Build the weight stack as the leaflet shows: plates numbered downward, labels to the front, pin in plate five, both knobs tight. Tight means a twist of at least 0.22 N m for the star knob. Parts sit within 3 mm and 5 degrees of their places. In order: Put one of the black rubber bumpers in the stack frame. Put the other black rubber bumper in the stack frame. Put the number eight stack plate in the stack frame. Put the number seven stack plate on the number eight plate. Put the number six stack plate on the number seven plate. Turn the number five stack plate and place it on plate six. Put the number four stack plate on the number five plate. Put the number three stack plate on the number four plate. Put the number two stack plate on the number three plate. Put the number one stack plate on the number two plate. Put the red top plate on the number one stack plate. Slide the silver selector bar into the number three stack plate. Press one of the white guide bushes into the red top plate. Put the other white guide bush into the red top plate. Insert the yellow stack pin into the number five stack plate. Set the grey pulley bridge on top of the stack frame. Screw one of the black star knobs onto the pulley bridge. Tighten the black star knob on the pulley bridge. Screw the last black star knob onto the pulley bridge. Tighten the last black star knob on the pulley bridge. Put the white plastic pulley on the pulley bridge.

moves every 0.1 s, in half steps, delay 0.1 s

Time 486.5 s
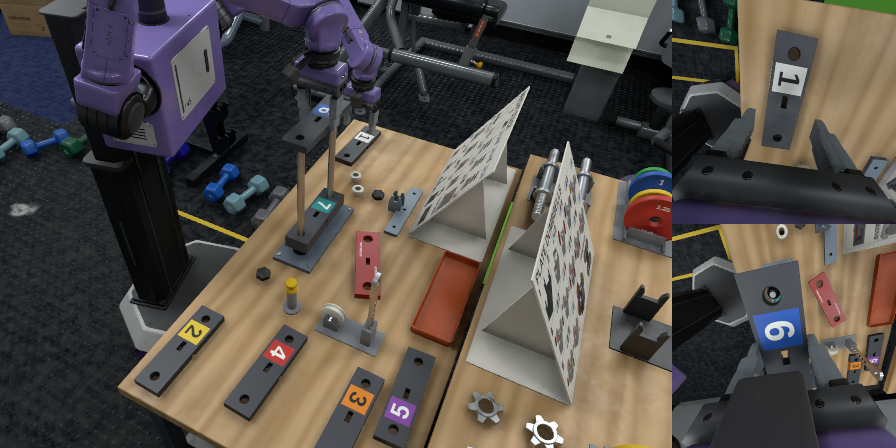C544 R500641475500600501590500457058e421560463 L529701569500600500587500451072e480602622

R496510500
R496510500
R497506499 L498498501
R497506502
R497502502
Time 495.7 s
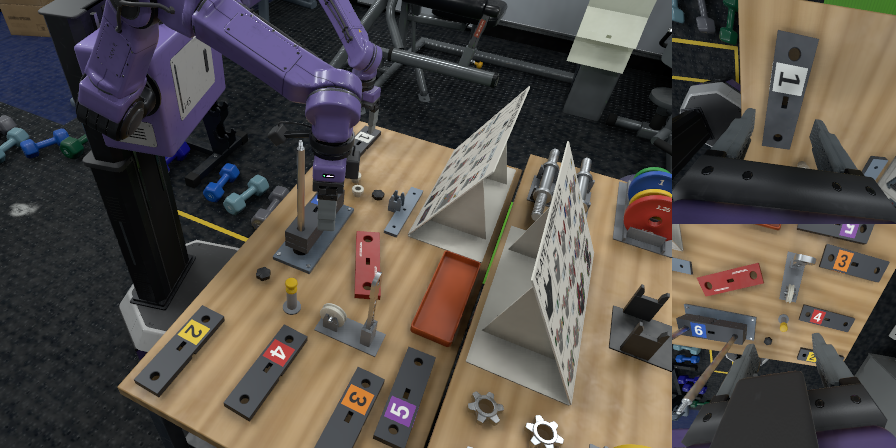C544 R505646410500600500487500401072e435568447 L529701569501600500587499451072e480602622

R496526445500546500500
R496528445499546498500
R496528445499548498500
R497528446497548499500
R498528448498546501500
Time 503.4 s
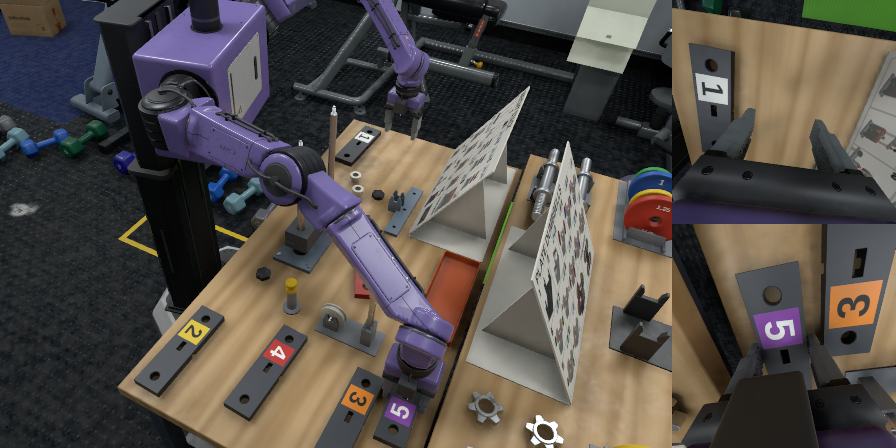C544 R545719364500600499408500539058e490629417 L559701562500600500587499451072e511602615

R500500500500500500490
R500500500500500500490
R500500500500500500490
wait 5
Re491494489
R498500501e485490478
Re480490472 Le500502500
R498500501502500499500e480494472
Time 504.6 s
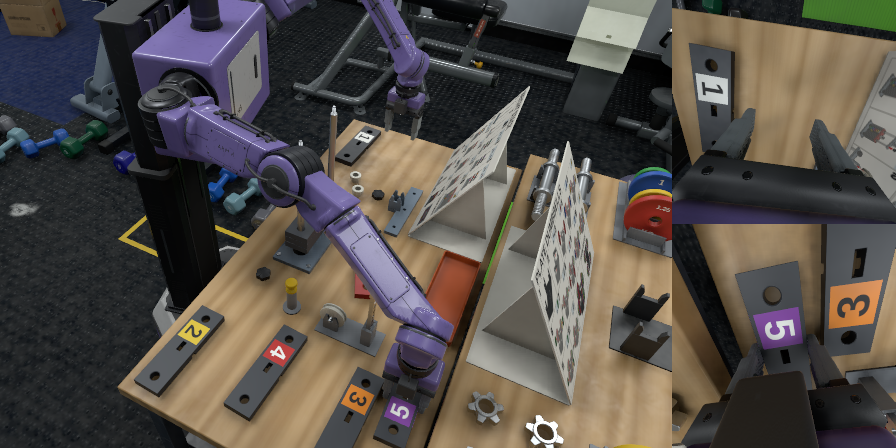C544 R545719364499600499408500540058e489628415 L559701562500600500587499451072e511601615

Re477498472 Le493514504
Re477500472
Re477502472 Le502492496
Re475506473
Re475508473 Le503492498
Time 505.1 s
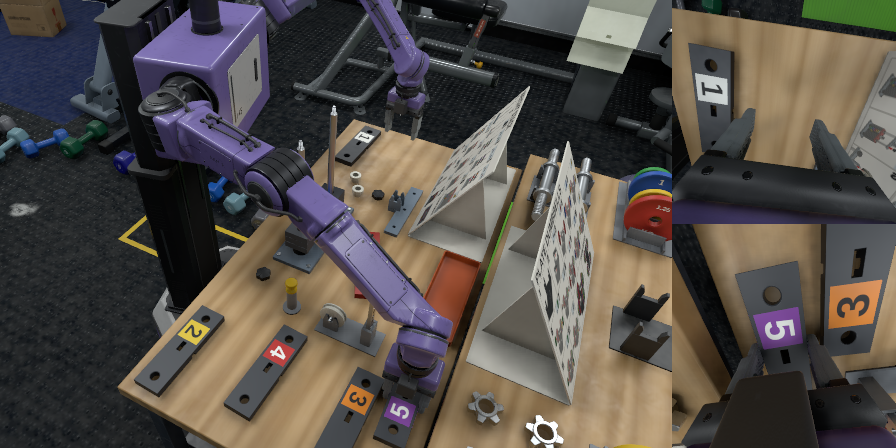C544 R545719364499600499408500539058e484628410 L559701562500600500587499451072e510603616

Re476512474
Re477514476 Le503492498
R500500500e478516478
R500496500 Le503492498
R500490500e487500489
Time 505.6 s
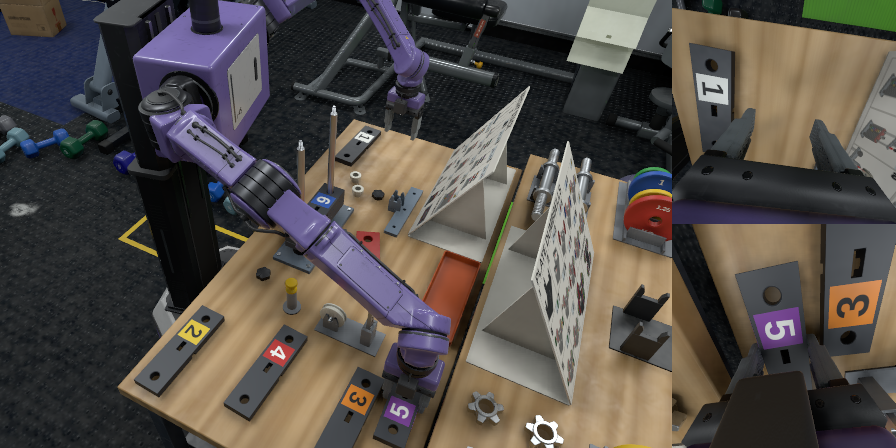C544 R545719364499600499408500539058e479630404 L559701562501600500587499451072e510603616

R500478500
R499462498
R495442496501496497500
R491430496499492498500
R481416490500482500500
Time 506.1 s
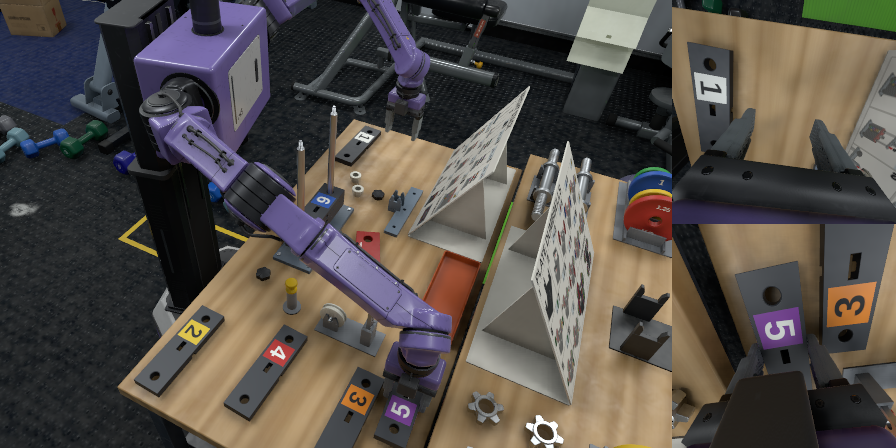C544 R545715363500600500408500539058e477627402 L560701562500600500587500451072e510603616

R472414484500474500500
R463412475500464500500
R456416472500458500500
R454414471502456499500
R455416473502454499500e443470473
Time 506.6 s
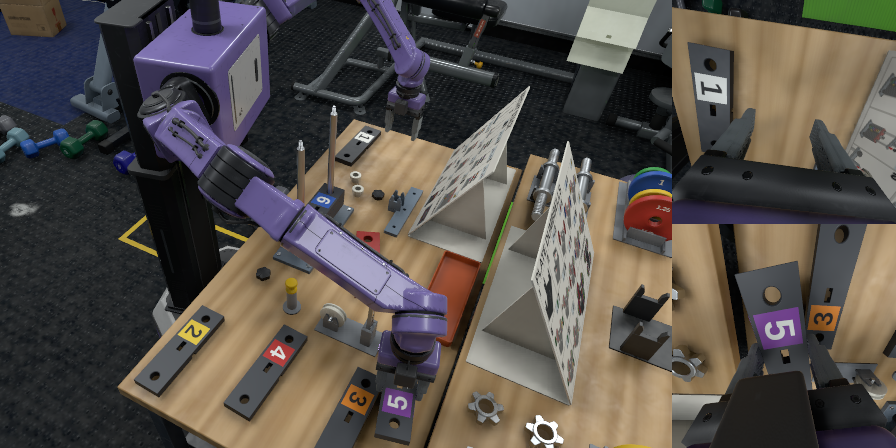C544 R538697358500600499401500514058e466615396 L559701562500600500587500451072e510603616

R461420481500454500500
R467426491499454498500
R475434505500454500500
R482438517502454499500
R485440522500454500500
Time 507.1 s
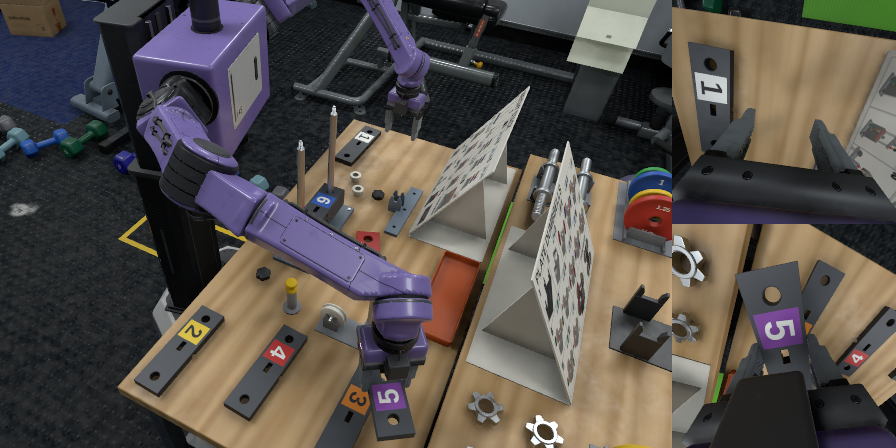C544 R531684354500600499402500482058e457610393 L559701562500600500587500451072e511603616

R487440526500454500500
R486440524500454500500
R487442526502454499500
R487442526500454500500e471496494
R487442526500452500500
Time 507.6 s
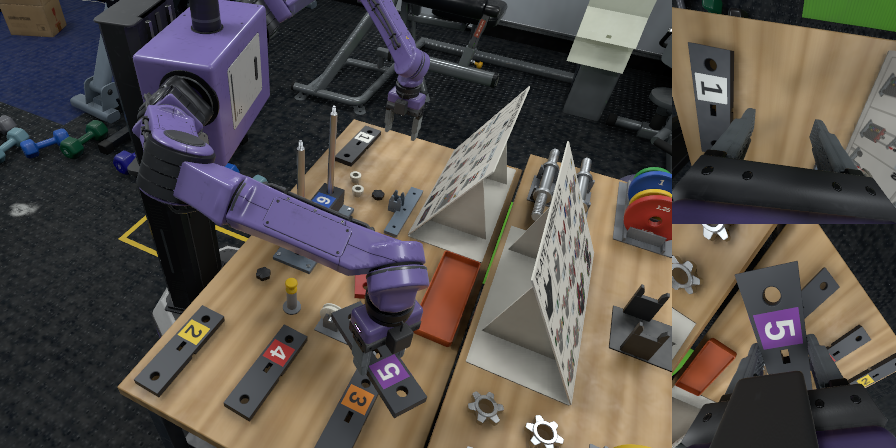C544 R527672359501600499416500446058e449606391 L559701562500600500587500451072e511603616

R488440523500452500500
R489442525500454500500
R489442525500454500500
R487442526500454500500
R488442528500452500500
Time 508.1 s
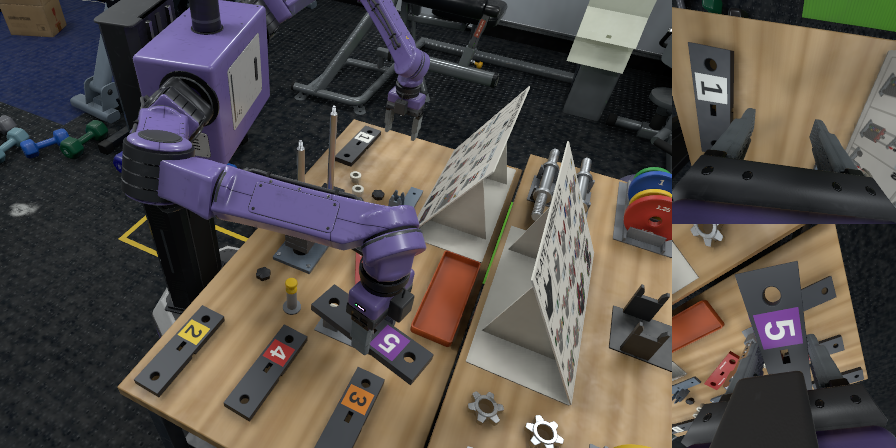C544 R525663363501600499438500422058e445606390 L559701562500600500587500451072e510603616

R489444534500452500500
R494448545500454500500
R498452557500454500500
R500454569500454500500
R503456579500452500500
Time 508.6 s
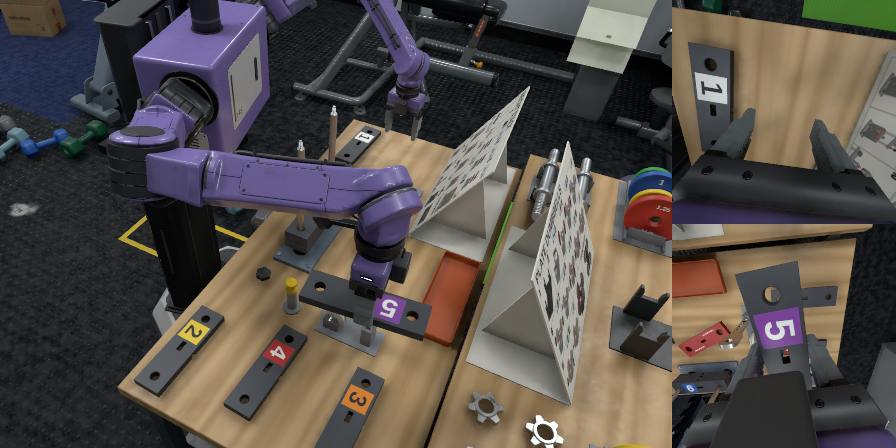C544 R523653372501600500473500404058e440603390 L559701562500600500587500451072e510603616

R504458583500452500500e498492501
R505460585500452500500
R504460583500454500500
R504460583500454500500
R505460585500454500500
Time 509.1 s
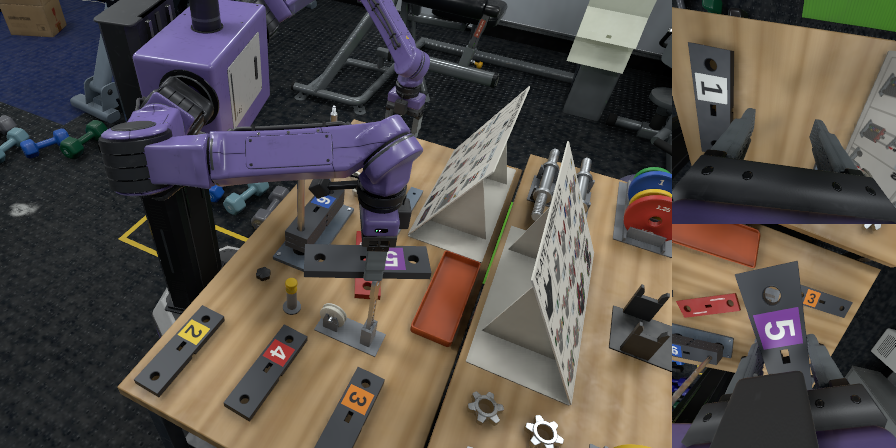C544 R523646389502600500509500400058e440601391 L559701562500600500587500451072e511602616

R505462585500452500500
R505462585500452500500
R504462583500454500500
R503460586500454500500
R502462584500454500500e522482515
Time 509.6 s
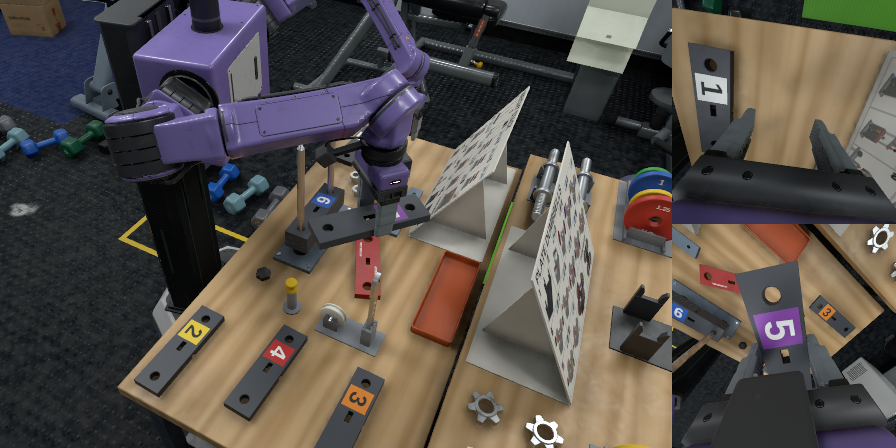C544 R525639407502600501545500410058e443596394 L559701562500600500587500451072e511602616

R500464590500454500500
R499468591500456500500
R494472598500460500500
R490478607500462500500
R485482615500466500500
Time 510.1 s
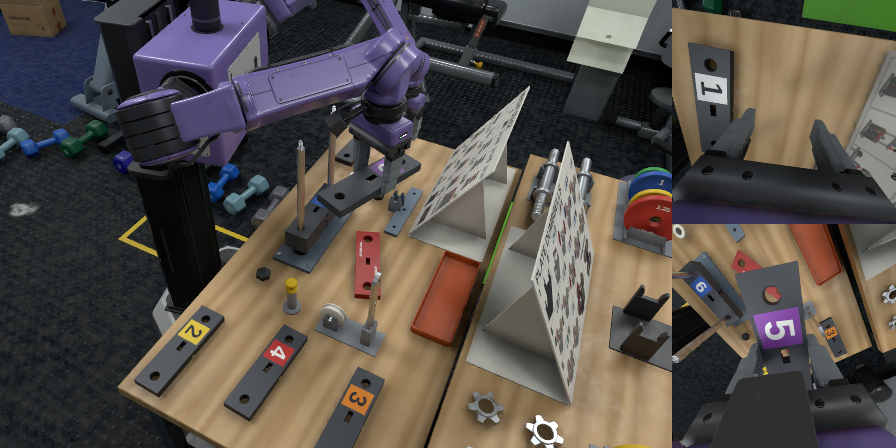C544 R525634427501600501572500431058e448592398 L559701562500600500587500451072e511602616

R482486618498466501500e528474525
R481488617500468500500
R479490613500470500500
R480490601500478500500
R477492589500484500500
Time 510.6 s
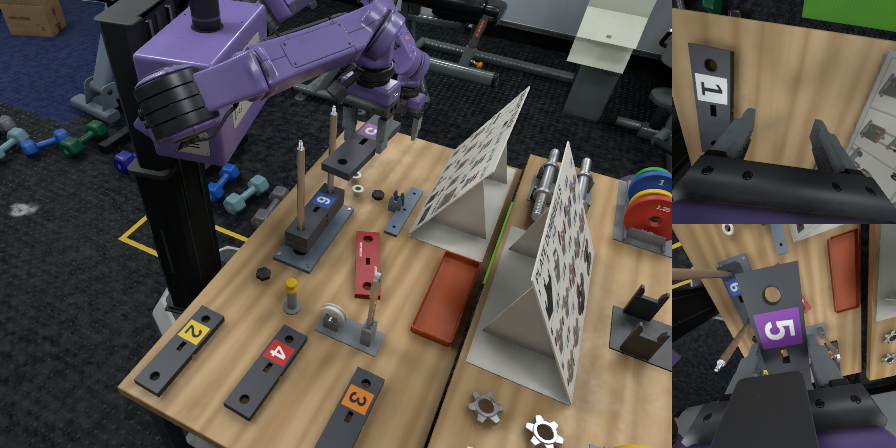C544 R521633450501600501586500450058e453587402 L559701562500600500587500451072e511602616

R477492573500490500500
R476494562
R478494550
R479494540
R483492531
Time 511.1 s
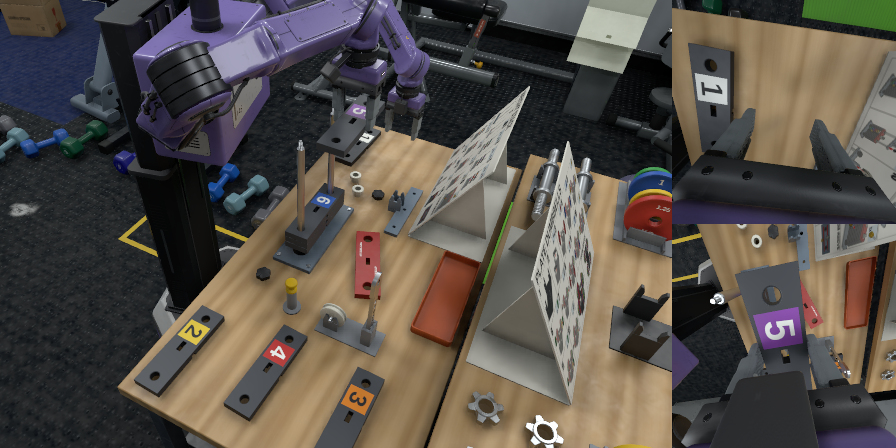C544 R516633468501600502590500457058e456582409 L559701562500600500587500451072e511602616

R489492520e507498508
R494492513
hold
hold
hold
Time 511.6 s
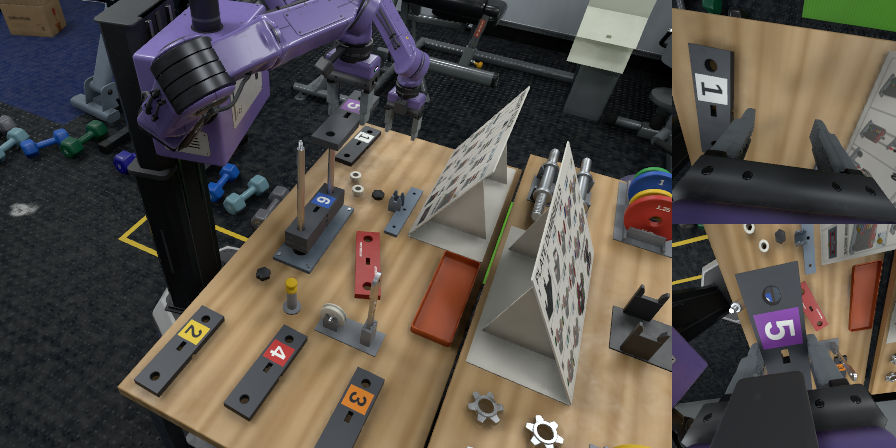C544 R514633471501600502590500457058e457582410 L559701562500600500587500451072e511602616

hold
hold
hold
R496492500
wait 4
B496500500
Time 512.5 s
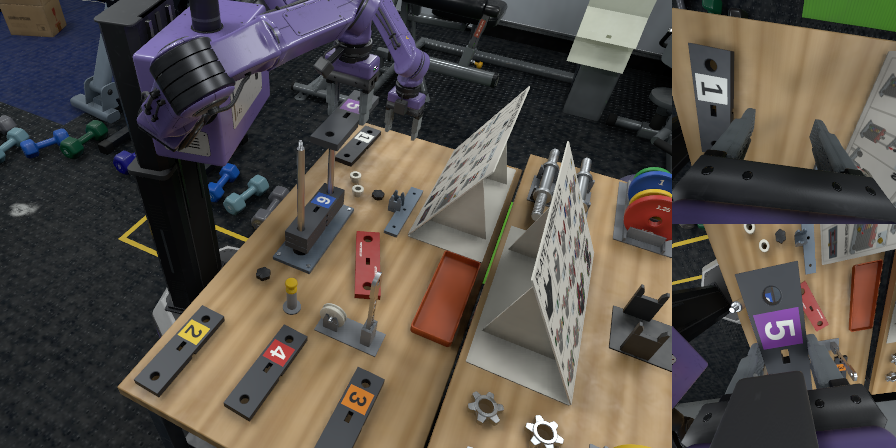C544 R514633471501600502590500457058e457582409 L559701562500600500587500451072e511602616

B485500500
R495490503 B471500500
B464500500
B467500500
B480500500
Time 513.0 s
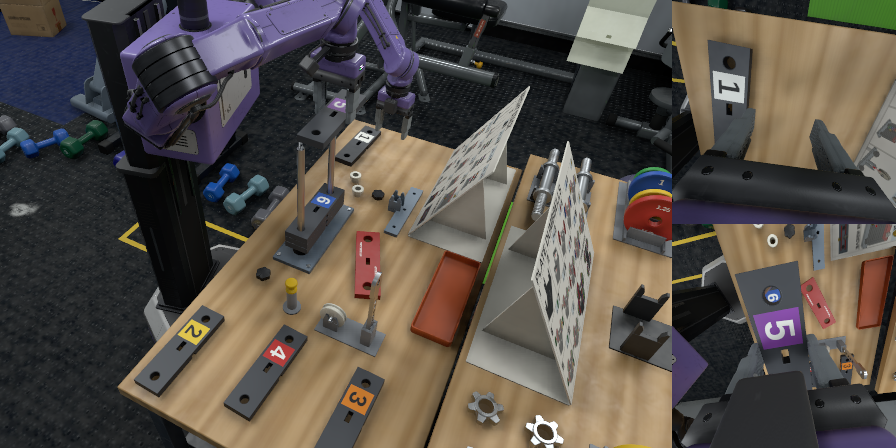C544 R505634473501600502590500457058e447582412 L550701564500600500587500451072e501603618

R508496498498500501500
hold
hold
hold
hold
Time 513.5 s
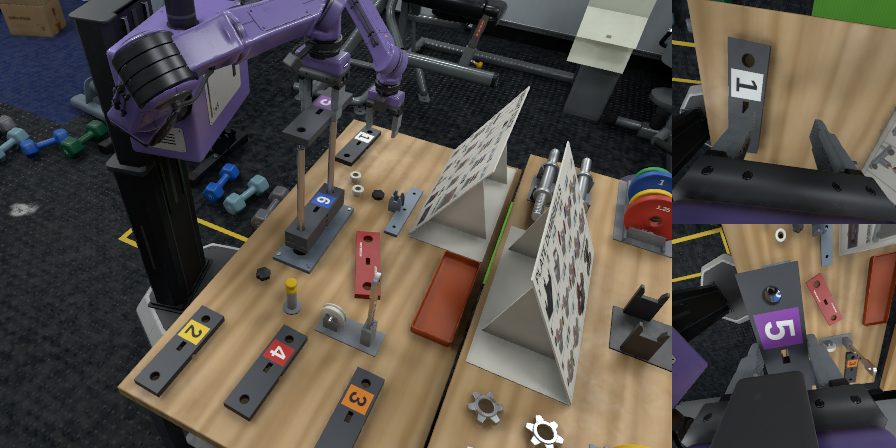C544 R501634474500600501590500457058e442581413 L546702565500600500587500451072e496602619

hold
hold
hold
R500492500
hold
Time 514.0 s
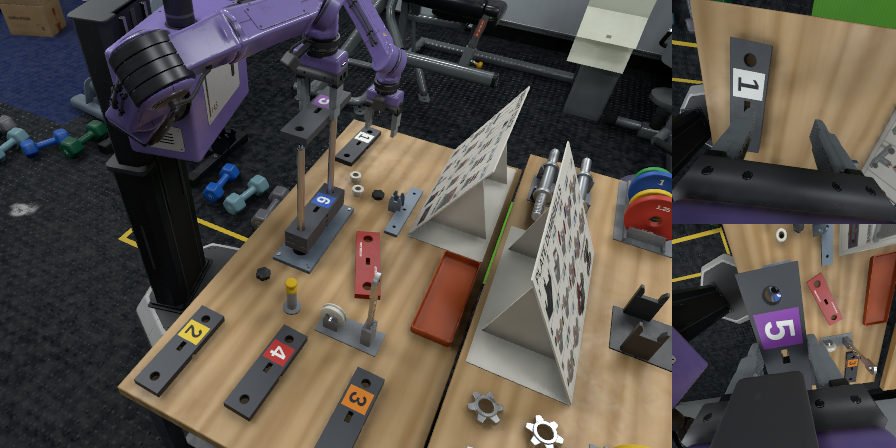C544 R500634475501600501590500457058e442581413 L545701565500600500587500451072e496602619

hold
hold
Re490484510
Re475464526
Re462446542
